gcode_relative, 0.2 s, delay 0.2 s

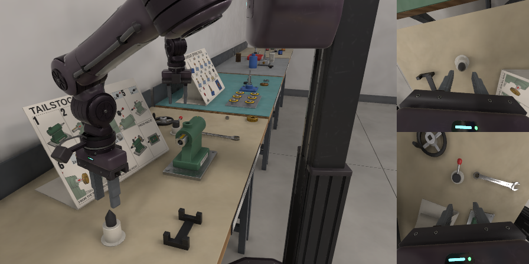R 369 -296 165, -1 0 -100, -100 -4 1, 48. L 451 288 113, 0 0 -100, 86 -51 0, 43. Base. Camera 212 817 494, 6 -92 -38, -100 -7 0

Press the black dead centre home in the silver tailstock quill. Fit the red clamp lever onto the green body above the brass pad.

T1 G91 G1 X5.4 Y-19.6 Z-25.5 A0.3 B0.4 C2.7 S52.8
